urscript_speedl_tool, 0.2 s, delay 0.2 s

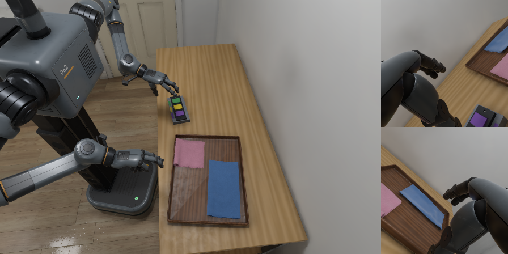R -172 760 365, 42 91 -7, 91 -42 6, 96, tips 17 -13 122, 29 106 123, 6 107 125, -13 40 67. L -126 761 753, 42 90 -8, -85 43 31, 96, tips 17 13 122, 29 -106 124, 6 -107 125, -13 -40 67. Base. Camera 953, -1 81 59, 100 1 0

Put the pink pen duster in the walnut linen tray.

halt
